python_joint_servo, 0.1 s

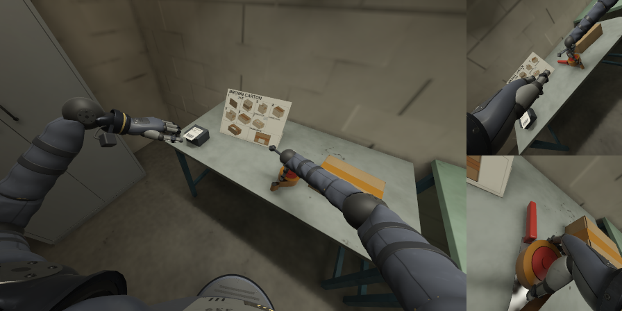R joints 56 14 -74 46 26 -69 87, 676 -205 823, -6 1 -100, 73 -68 -5, 96, tips 17 -14 122, 22 106 123, 4 104 126, -12 100 122, -28 98 106. L joints 20 62 -2 116 87 -73 -16, 481 300 1133, 12 -12 -99, -70 70 -17, 0, tips 64 -96 80, 23 -81 105, 5 -84 111, -13 -79 106, -32 -68 91. Torso joints 801. Base. Head 9 47. Camera 130 13 1512, 67 11 -73, 16 -99 0
right.servo_j([0.986, 0.245, -1.298, 0.807, 0.446, -1.206, 1.514])
right.gripper.move(0.096)
right.move_thumb(0.017, -0.014, 0.122)
right.move_index(0.022, 0.106, 0.123)
right.move_middle(0.004, 0.104, 0.126)
right.move_ring(-0.012, 0.100, 0.122)
right.move_little(-0.028, 0.098, 0.106)
left.servo_j([0.350, 1.090, -0.028, 2.033, 1.513, -1.281, -0.277])
left.gripper.move(0.000)
left.move_thumb(0.064, -0.096, 0.080)
left.move_index(0.023, -0.081, 0.105)
left.move_middle(0.005, -0.084, 0.111)
left.move_ring(-0.013, -0.079, 0.106)
left.move_little(-0.032, -0.068, 0.091)
torso.move(0.801)
base.move(0.000, 0.000, 0.000)
head.move(0.158, 0.820)

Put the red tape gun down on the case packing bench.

right.servo_j([0.985, 0.242, -1.298, 0.804, 0.442, -1.204, 1.517])
right.gripper.move(0.089)
right.move_thumb(0.013, 0.014, 0.125)
right.move_index(0.020, 0.080, 0.128)
right.move_middle(0.005, 0.084, 0.126)
right.move_ring(-0.010, 0.092, 0.123)
right.move_little(-0.028, 0.100, 0.105)
left.servo_j([0.346, 1.091, -0.026, 2.034, 1.514, -1.280, -0.278])
left.move_ring(-0.014, -0.079, 0.106)
left.move_little(-0.032, -0.069, 0.091)
